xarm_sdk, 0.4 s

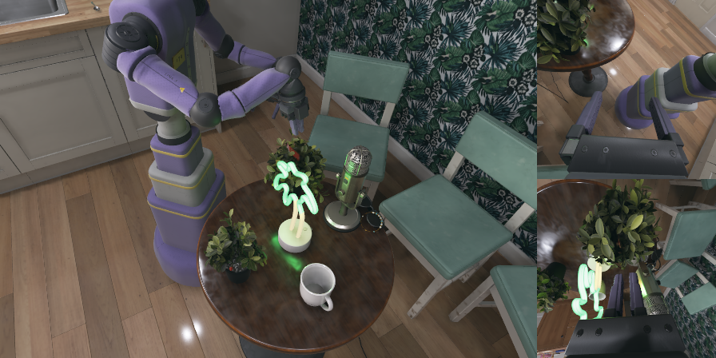R 453 -57 970, 22 -2 -98, 60 79 12, 9. L 289 139 850, -10 -82 -57, -99 2 14, 68. Camera 591 -803 1591, -19 64 -74, 95 30 2
right.set_servo_cartesian([452.7, -57.2, 970.0, 173.2, 10.8, 141.4])
right.set_gripper_position(110)
left.set_servo_cartesian([289.3, 139.5, 850.2, 166.0, -54.3, -79.9])
left.set_gripper_position(850)

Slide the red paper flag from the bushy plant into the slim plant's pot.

right.set_servo_cartesian([455.4, -58.5, 932.0, 180.1, 7.1, 142.0])
right.set_gripper_position(118)
left.set_servo_cartesian([289.3, 139.4, 849.9, 166.1, -54.3, -80.0])
